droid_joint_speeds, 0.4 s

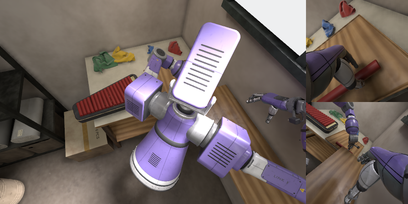R joints 70 93 -16 125 125 -79 -24, 331 -270 372, 0 0 -100, 47 88 0, 96, tips 15 -12 123, 21 106 124, 4 106 125, -13 107 122. L joints 104 30 -112 99 54 -85 135, 489 134 29, -8 -12 -99, -57 -81 14, 24, tips 15 -19 124, 15 -73 126, 6 -44 74, -10 -41 66. Torso joints 454. Base. Camera -229 -63 1006, 41 30 -86, 60 -80 0

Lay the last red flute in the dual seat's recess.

[0.00, 0.00, 0.00, 0.00, 0.00, 0.00, 0.00, 0.00, 0.000, 0.000, 0.000, 0.000, 0.000, 0.000, 0.000, 0.000, 0.000, 0.000, 0.000, 0.000, -0.01, 0.00, 0.00, 0.02, 0.00, -0.02, 0.04, 0.76, 0.000, 0.000, 0.000, 0.000, 0.000, 0.000, 0.000, 0.000, 0.000, 0.000, 0.000, 0.000, 0.000, 0.000, 0.000, 0.000]
